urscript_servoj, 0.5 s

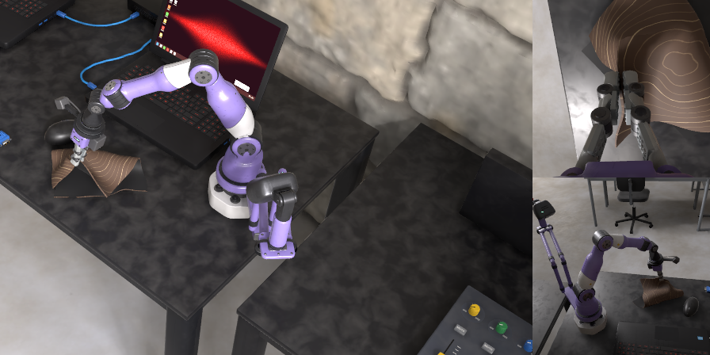R joints 4 23 100 6 42 -144, 387 -47 835, 26 -9 -96, -68 -73 -11, 3. Camera 287 1290 2234, -18 -66 -73, -98 13 12
servoj([0.0665, 0.3969, 1.7500, 0.1010, 0.7276, -2.5204])
rq_move(246)

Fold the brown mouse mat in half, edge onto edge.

servoj([0.1463, 0.4688, 1.7159, -0.0368, 0.8141, -2.7133])
rq_move(255)
